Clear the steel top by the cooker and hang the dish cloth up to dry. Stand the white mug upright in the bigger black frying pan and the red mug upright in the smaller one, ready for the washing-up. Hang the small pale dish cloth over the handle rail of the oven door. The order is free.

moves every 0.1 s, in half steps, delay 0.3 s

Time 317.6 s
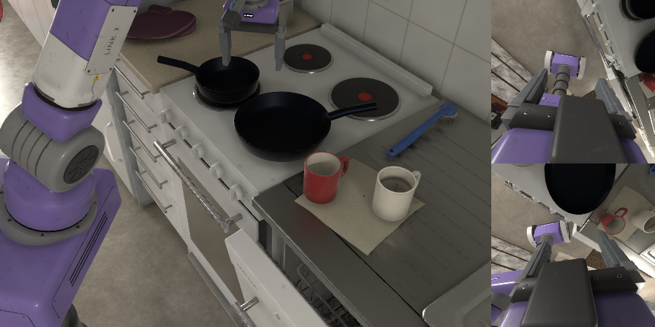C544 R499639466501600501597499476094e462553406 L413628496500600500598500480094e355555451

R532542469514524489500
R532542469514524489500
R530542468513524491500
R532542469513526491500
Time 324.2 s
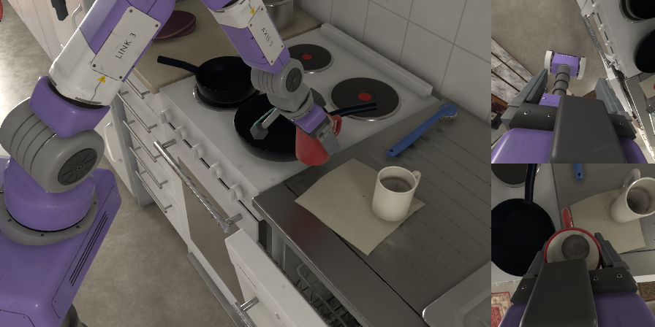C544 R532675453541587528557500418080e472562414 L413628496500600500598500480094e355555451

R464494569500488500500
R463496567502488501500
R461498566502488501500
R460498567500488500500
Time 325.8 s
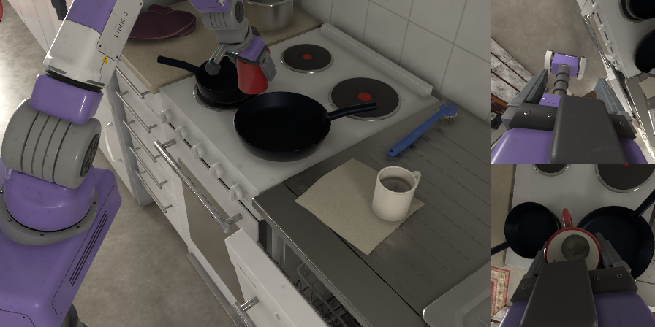C544 R501672514529587541581500442080e457569443 L413628496500600500598500480094e355555451

R464504569503488499500
R464508569502490501500
R466522564500492500500
R470536555500492500500
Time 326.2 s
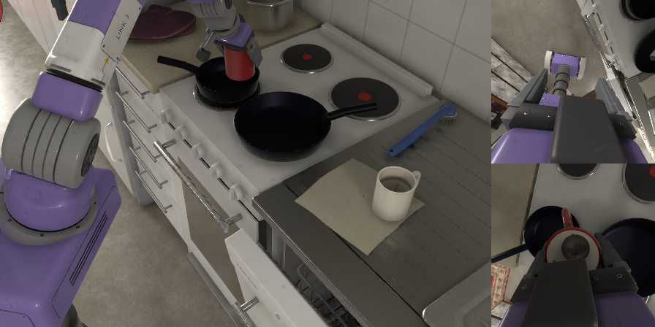C544 R493673529526587543586500449080e454576451 L413628496500600500598500480094e355555451

R483550536500494500500
R495556520
R499550506503498499500
R499538502
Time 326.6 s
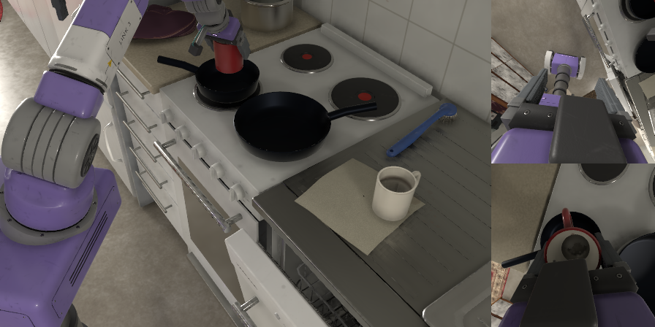C544 R486678543522587544589500455080e452585458 L413628496500600500598500480094e355555451

R501526498
R500516500
hold
hold
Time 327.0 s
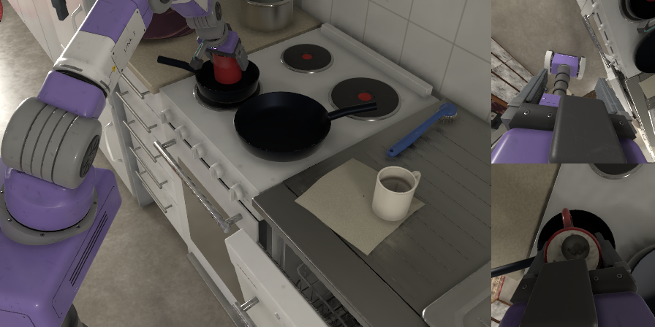C544 R485689546522586545590500457080e452594462 L413628496500600500598500480094e355555451

R499498497
hold
hold
R500500500
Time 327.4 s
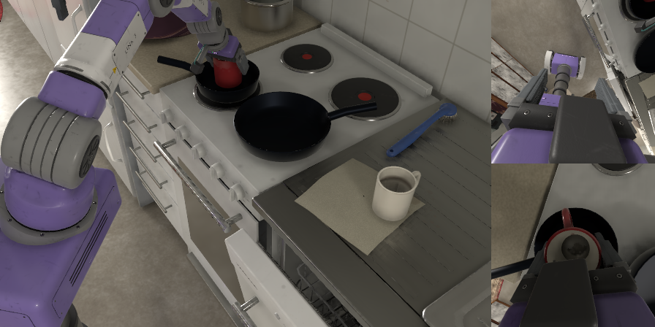C544 R485691546522586546590500456080e452595463 L413628496500600500598500480094e355555451

R500504500
R500506500
R500506500
R498504499
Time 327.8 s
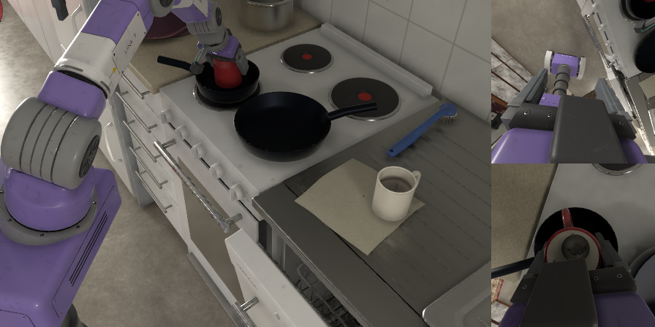C544 R485692546522586546590500456080e452595463 L413628496500600500598500480094e355555451

R498506499
R498506499
R500506500
R500504500
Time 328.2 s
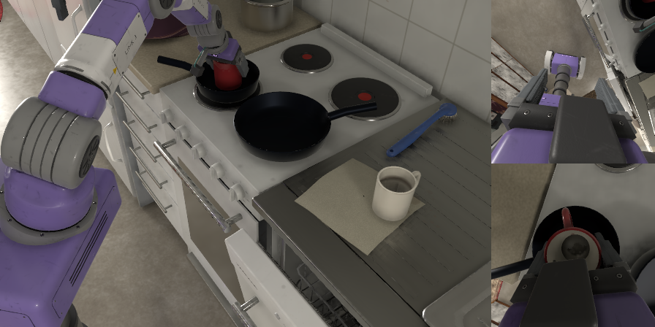C544 R485693546522586545590500456080e452596463 L413628496500600500598500480094e355555451

R500506500
R500506500
R500506500
R500504500
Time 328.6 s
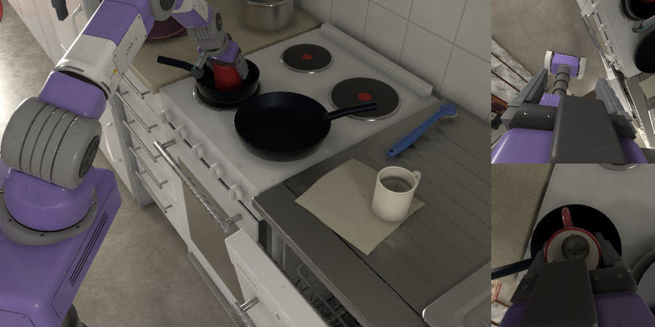C544 R485695546522586545590500456080e452598464 L413628496500600500598500480094e355555451

R498508499
R500498500
hold
R500498500
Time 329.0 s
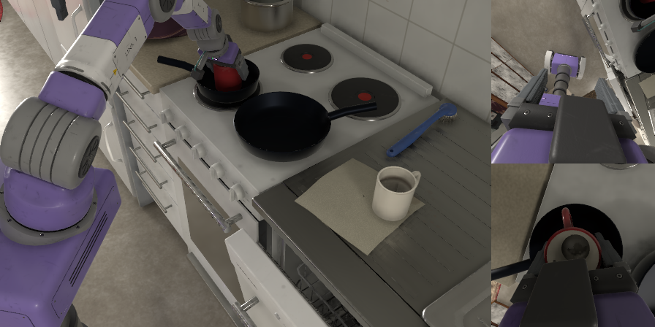C544 R485696546522586545590500456080e452599464 L413628496500600500598500480094e355555451

hold
hold
hold
R500500500499500502514
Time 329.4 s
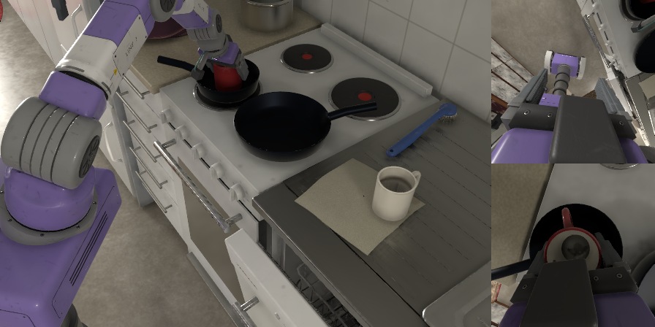C544 R485696546522586545590500456080e452598464 L413628496500600500598500480094e355555451

R500502500
R500502500498502499500
R500504500
hold
hold
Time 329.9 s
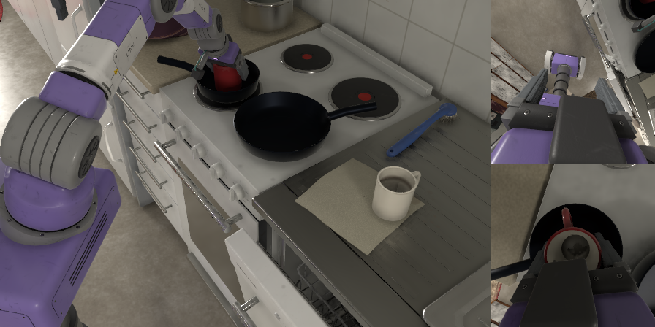C544 R485696546521587545590501456080e453599464 L413628496500600500598500480094e355555451

hold
hold
hold
R497494497
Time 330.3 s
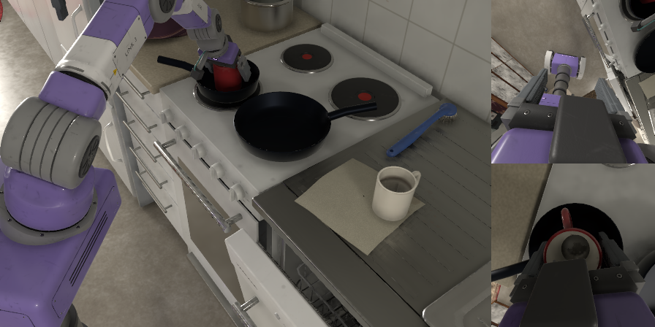C544 R485696546522587544590500456094e452599464 L413628496500600500598500480094e355555451

R495484491
R492470483
R489456477
R485440471
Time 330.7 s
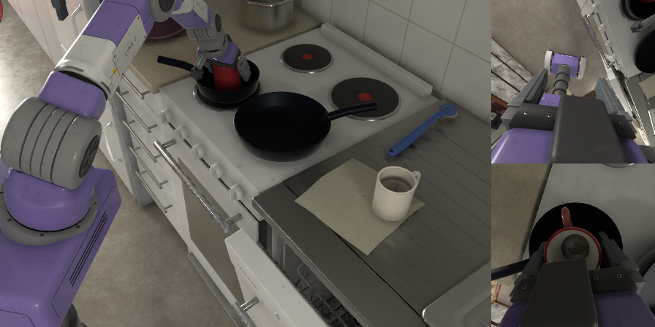C544 R484695545522587544590500456094e452598464 L413628496500600500598500480094e355555451

R482430463
R481426456
R489428448500502500500
R507440437499506502500
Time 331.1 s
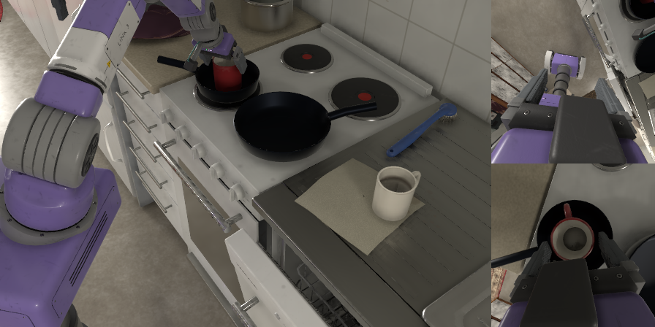C544 R482685540522587545590500456094e450588460 L413628496500600500598500480094e355555451

R527454427499510502500
R542468423498514499500
R547476422498516499500
R549484421500516500500
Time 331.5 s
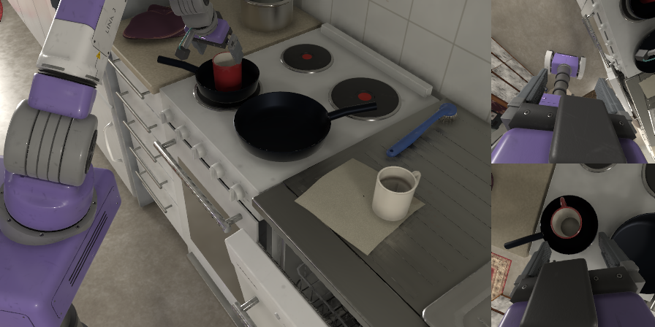C544 R481670528523587544588500453094e447572451 L413628496500600500598500480094e355555451

R551492418500516500500
R555498420500516500500
R556500422499514502500
R559502424498514499500
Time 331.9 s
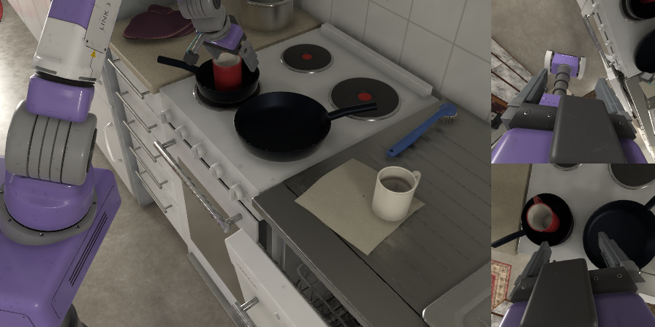C544 R491666510528587541582500443094e449563441 L413628496500600500598500480094e355555451

R559502424498516499500
R556500427500516500500
R557500425500514500500
R558500426500514500500
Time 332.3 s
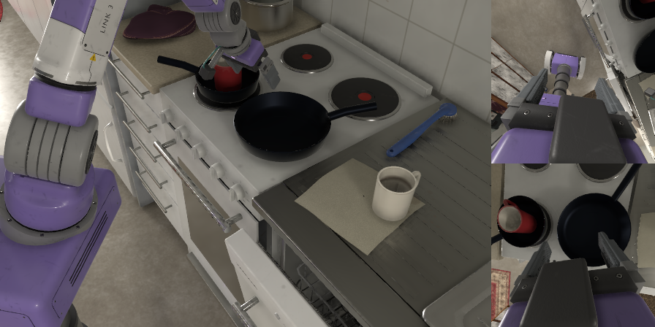C544 R503666494533587538576500435094e453559433 L413628496500600500598500480094e355555451

R559502428500514500500
R559504430500512500500
R559504428500512500500
R562502427500512500500
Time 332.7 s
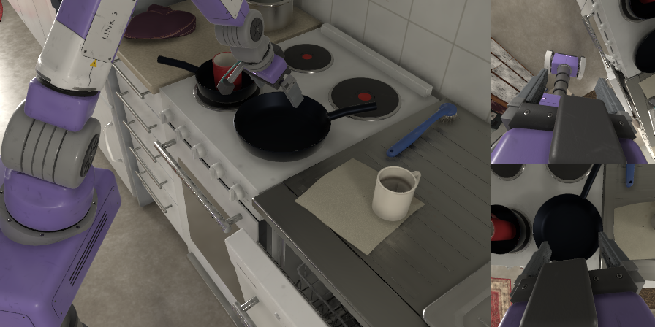C544 R516666477536587534568500427094e459558424 L413628496500600500598500480094e355555451

R563500426500512500500
R561500425500510500500
R558502426500510500500
R561504429500508500500
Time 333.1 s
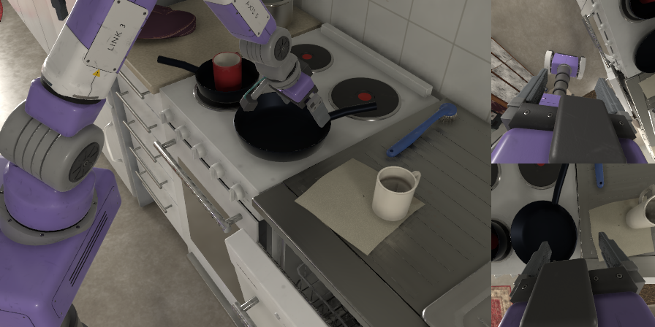C544 R529666462539587531561500421094e467558415 L413628496500600500598500480094e355555451

R563506430500508500500
R563514430
R560522431500506500500
R560530431500506500500
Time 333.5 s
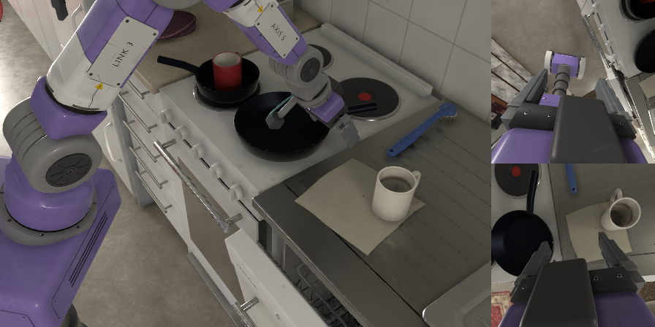C544 R542667446541587528556500417094e474560404 L413628496500600500598500480094e355555451

R558536436500504500500
R549532446
R537524458500502500500
R525514474
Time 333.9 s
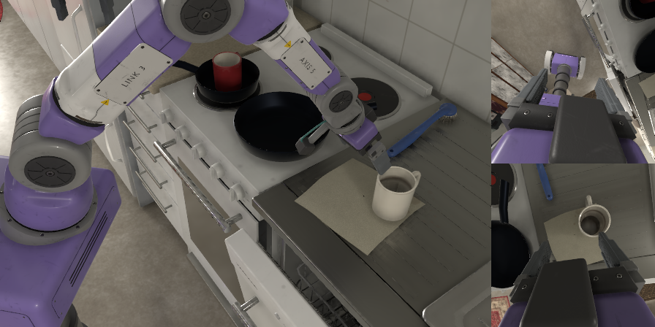C544 R555672432542587526553500415094e482567395 L413628496500600500598500480094e355555451

R515508487
R505506494
R501502498
hold
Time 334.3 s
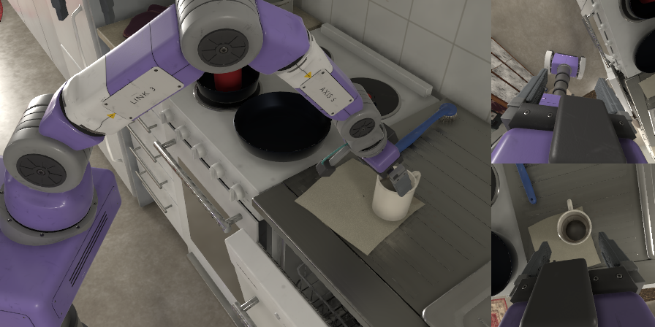C544 R562677424542587526552500414094e488573388 L413628496500600500598500480094e355555451

hold
R502504501
R505510503
R510522507
R515532511
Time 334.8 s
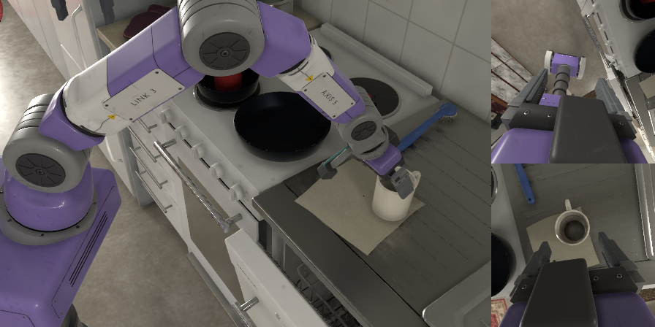C544 R563677424542587526552500414094e488574388 L413628496500600500598500480094e355555451

R518538513
R520542514
R520544514
R519546511
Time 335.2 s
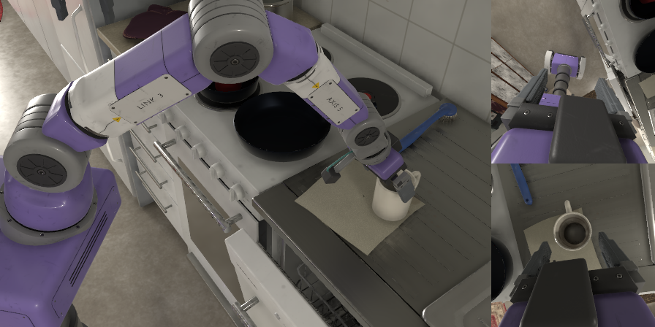C544 R565683425542587526552500414094e491578389 L413628496500600500598500480094e355555451

R519540511
R519534511
R514524509
R506514505
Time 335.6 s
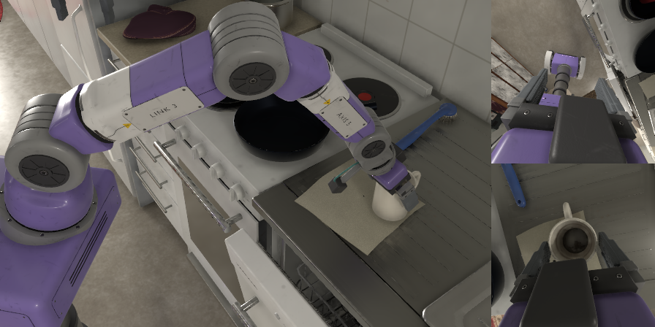C544 R570692428542587526552500414094e496586392 L413628496500600500598500480094e355555451

R504504502
hold
hold
R500502500500502500460
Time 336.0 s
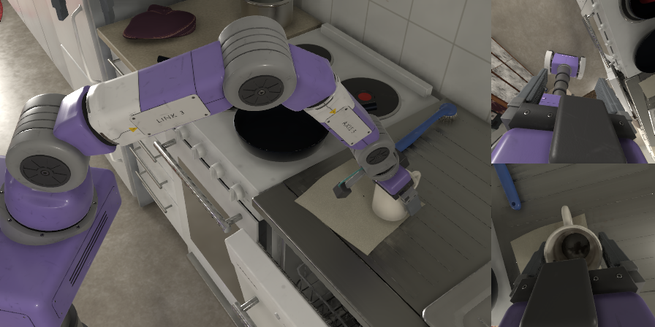C544 R572697430542587526552500414094e499592393 L413628496500600500598500480094e355555451

R500500500500502500460
R498500499500500500460
R498500499500500500460
R500500500500500500490
R500500500500500500490
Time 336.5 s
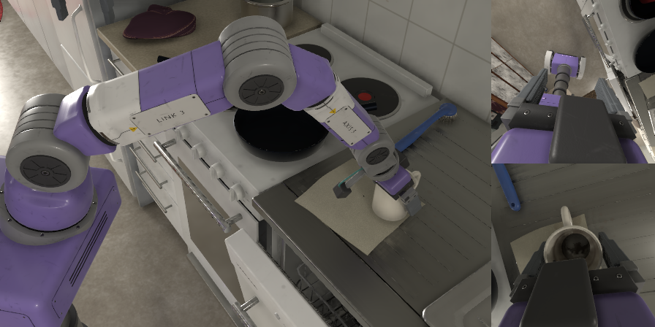C544 R572697430543587526551500414089e499592394 L413628496500600500598500480094e355555451

R500500500498500499490
hold
hold
hold
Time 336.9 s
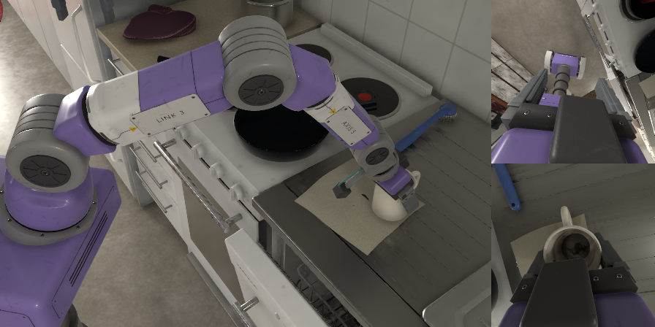C544 R572697429543587526551500414080e499592394 L413628496500600500598500480094e355555451

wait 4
R500498500
R500492500
R500484500
R500476500
R500468500
R500458500
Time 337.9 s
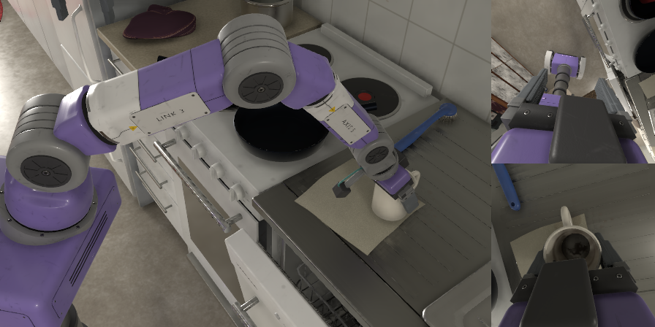C544 R572696429543587525551500414080e499592394 L413628496500600500598500480094e355555451

R496452505
R490452508
R485454517
R480458524502498501500
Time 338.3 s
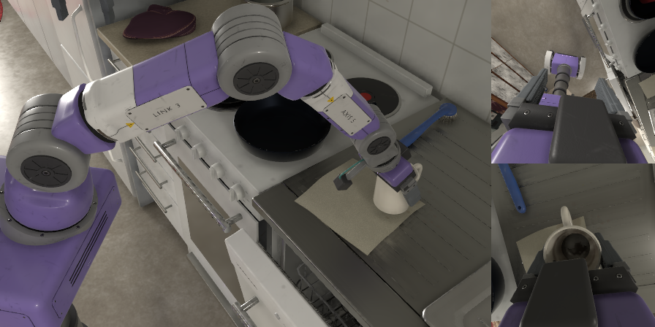C544 R572690429543587525551499414080e497587394 L413628496500600500598500480094e355555451

R474466532
R470474537500498500500
R467482538
R465488539500498500500
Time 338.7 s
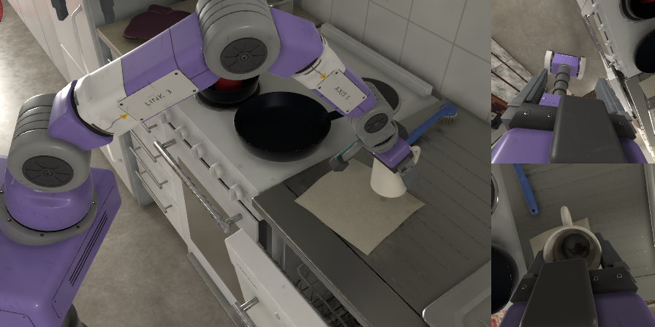C544 R569680433543587526551500414080e493580395 L413628496500600500598500480094e355555451

R466490540
R466490541500498500500
R463490542500496500500
R463492542
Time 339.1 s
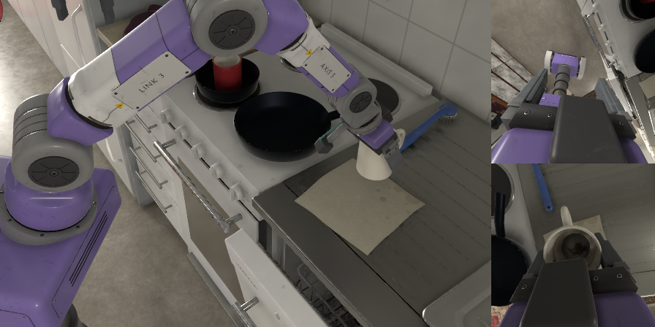C544 R562677441542587526552500415080e488575401 L413628496500600500598500480094e355555451

R466494541500498500500
R466496541500496500500
R466496541
R466496541500498500500
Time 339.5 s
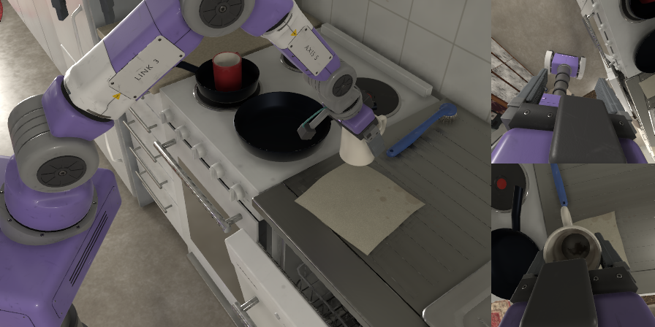C544 R555675450542587527554500416080e484571407 L413628496500600500598500480094e355555451

R464498541500498500500
R466500541500496500500
R466500541
R465502539500498500500
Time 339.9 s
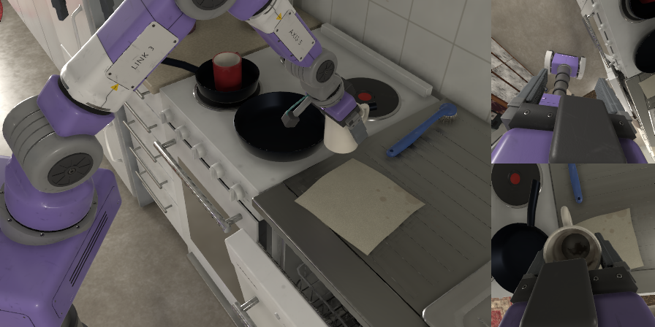C544 R547674459541587528556500417080e480569414 L413628496500600500598500480094e355555451

R464502541500498500500
R464500541
R464500541500496500500
R464502541
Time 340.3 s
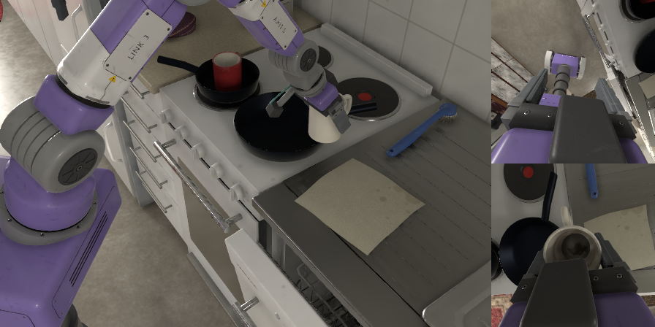C544 R541675467540587529557500418080e476568421 L413628496500600500598500480094e355555451

R466504541500498500500
R466504541500498500500
R466506541
R466508541501498498500
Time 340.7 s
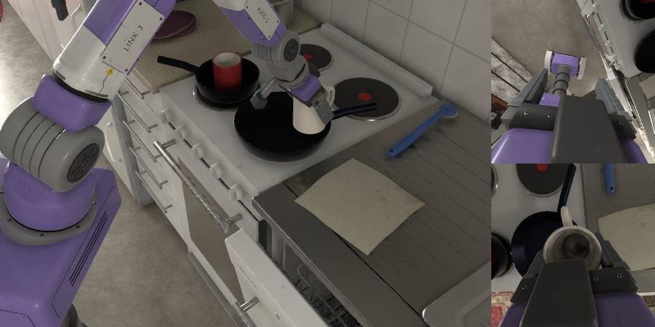C544 R533675476540587529559500419080e470568429 L413628496500600500598500480094e355555451

R469516539
R472524533500498500500
R476532529
R480538524500498500500
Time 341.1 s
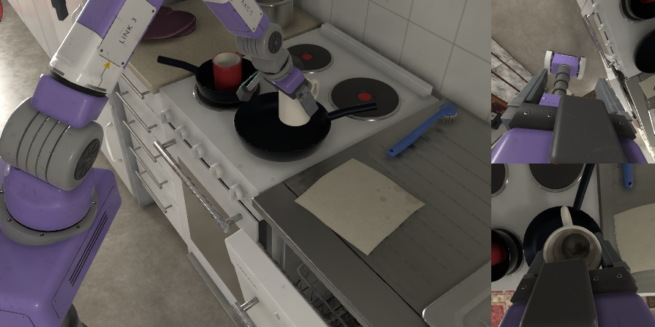C544 R525677486540587530560500420080e465569437 L413628496500600500598500480094e355555451

R490538513
R497534503
R501528498
R499524497
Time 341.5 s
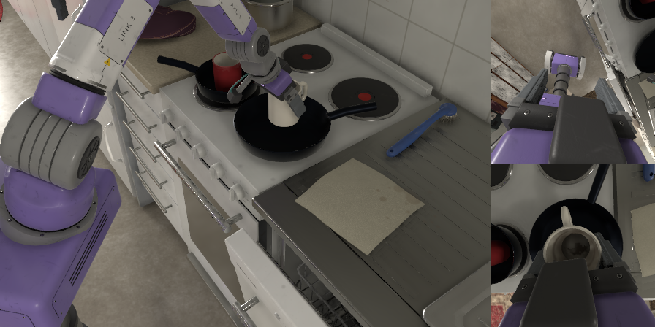C544 R520684492539587530561500421080e462574444 L413628496500600500598500480094e355555451

R498514499
R498508499
hold
hold
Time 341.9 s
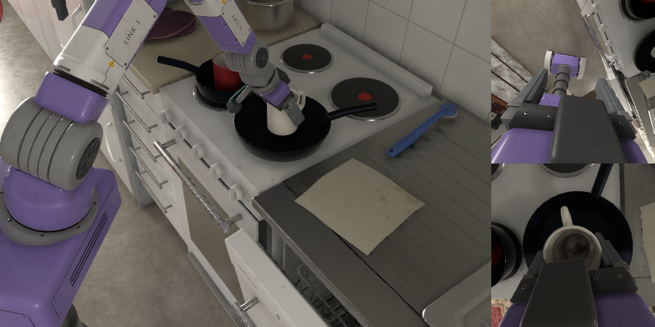C544 R519691493539587530561500421080e463578447 L413628496500600500598500480094e355555451

hold
hold
R498502499
R498504499
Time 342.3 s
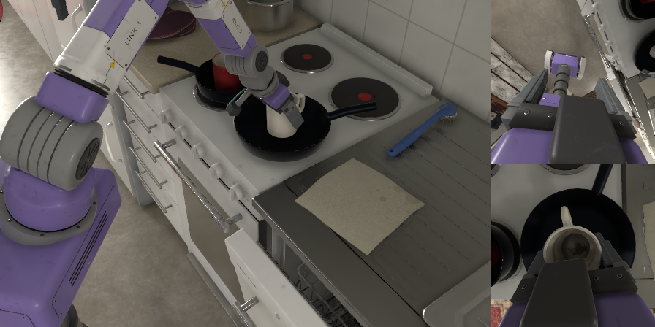C544 R519692492539587530561500421080e463579448 L413628496500600500598500480094e355555451

R498504499
R500504500
R500504500
R500504500
R500504500
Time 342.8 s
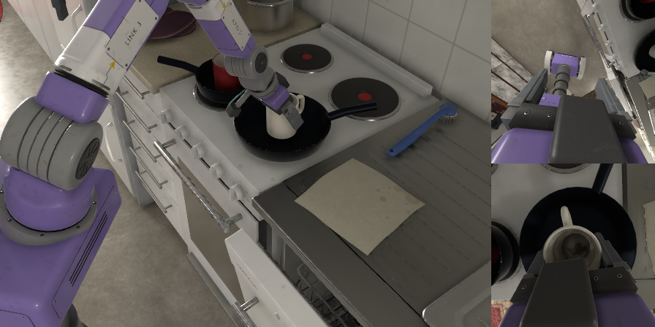C544 R519693492539587530561500421080e463580448 L413628496500600500598500480094e355555451

R500504500
R500504500
R500504500
R500506500
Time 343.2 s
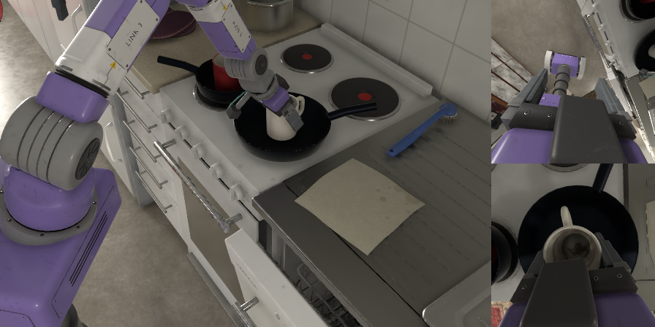C544 R519694492539587530561500421080e464581449 L413628496500600500598500480094e355555451

R500506500
R501504498
R499506497
R500508500
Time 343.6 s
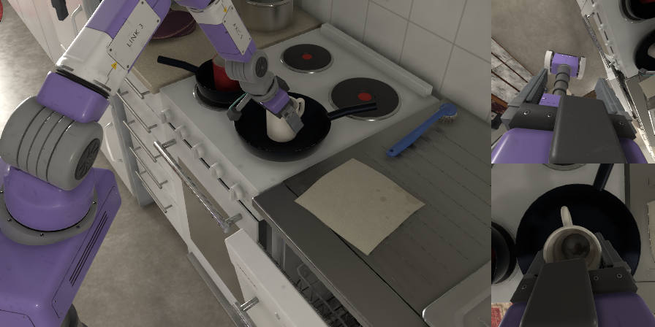C544 R519696492539587530561500421080e464582449 L413628496500600500598500480094e355555451

R500498500
hold
hold
hold
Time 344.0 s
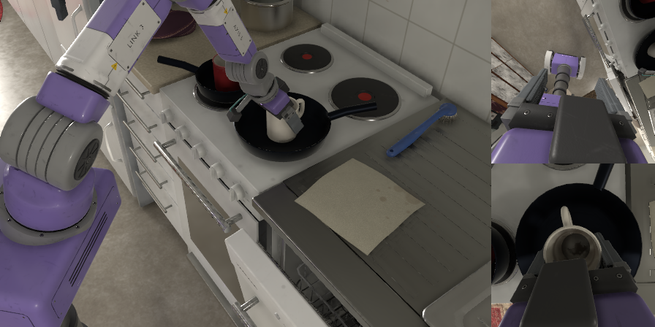C544 R519696492539587531561501421080e465582449 L413628496500600500598500480094e355555451

hold
hold
R500500500500500500514
hold
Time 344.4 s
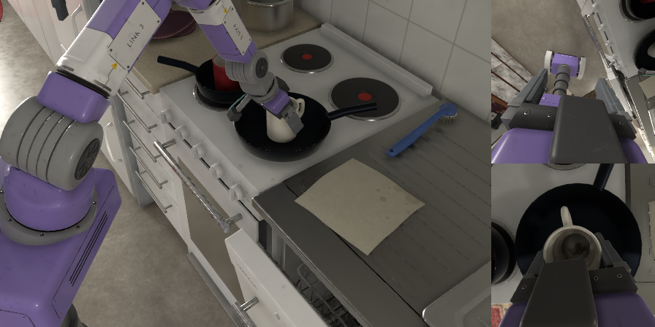C544 R519696493539587531561500421080e464582449 L413628496500600500598500480094e355555451

hold
hold
R498502499
hold
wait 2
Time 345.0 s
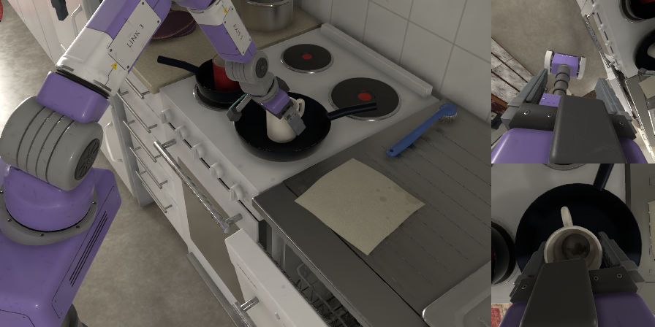C544 R519696493539587531561500421094e464582449 L413628496500600500598500480094e355555451

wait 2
R497492497
R494484495
R487470490
R481460485
R477452483
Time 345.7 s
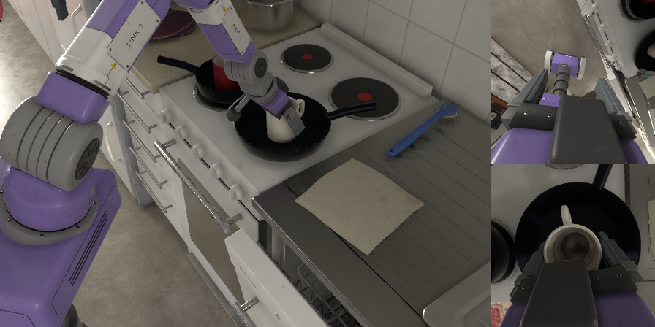C544 R519695492539587530561500421094e464582449 L413628496500600500598500480094e355555451

R475450482
R477452483
R479456484
R486466487
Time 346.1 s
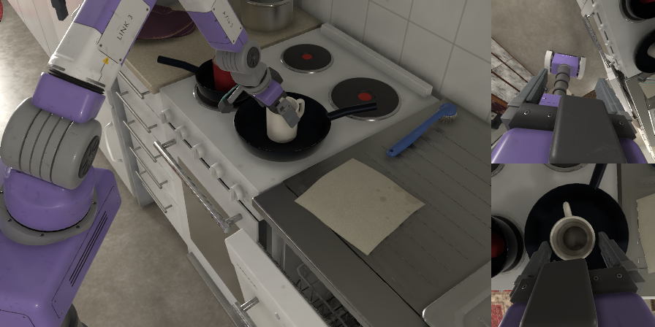C544 R514686489539587531561500421094e460574446 L413628496500600500598500480094e355555451

R493478492
R497490497
hold
hold
